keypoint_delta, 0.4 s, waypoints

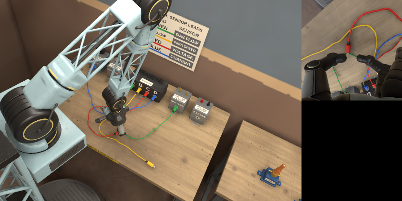R -23 1161 758, 7 99 13, -46 -8 88, 27, tips 0 -26 158, 30 125 157, 0 24 160, -30 125 157. Base. Camera 1227, 10 77 63, 99 -13 0

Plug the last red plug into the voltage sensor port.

R503560495499500500499500500t500501500i500500500m500500500r500500500 B500500500
